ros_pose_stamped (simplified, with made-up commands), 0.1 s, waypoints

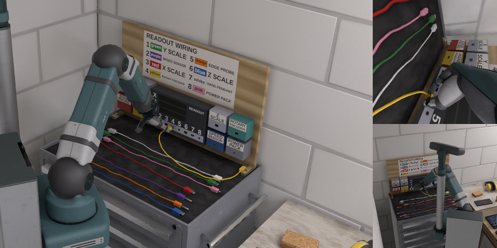R 537 460 73, 70 -7 -71, -6 99 -16, 8, tips 14 19 126, 19 43 115, 5 40 64. Base. Camera -255 -1235 1118, 41 78 -48, 90 -43 6
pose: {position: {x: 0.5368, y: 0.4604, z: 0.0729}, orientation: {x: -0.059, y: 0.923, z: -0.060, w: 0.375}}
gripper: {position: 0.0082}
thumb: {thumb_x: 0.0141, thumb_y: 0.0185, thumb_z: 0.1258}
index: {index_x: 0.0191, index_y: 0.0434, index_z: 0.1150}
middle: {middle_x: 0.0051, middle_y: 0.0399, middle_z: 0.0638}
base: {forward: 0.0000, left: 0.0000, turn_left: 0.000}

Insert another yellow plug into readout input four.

pose: {position: {x: 0.5399, y: 0.4580, z: 0.0724}, orientation: {x: -0.063, y: 0.921, z: -0.057, w: 0.379}}
gripper: {position: 0.0000}
thumb: {thumb_x: 0.0160, thumb_y: 0.0278, thumb_z: 0.1248}
index: {index_x: 0.0198, index_y: 0.0371, index_z: 0.1111}
middle: {middle_x: 0.0050, middle_y: 0.0395, middle_z: 0.0644}
base: {forward: 0.0006, left: 0.0000, turn_left: 0.000}
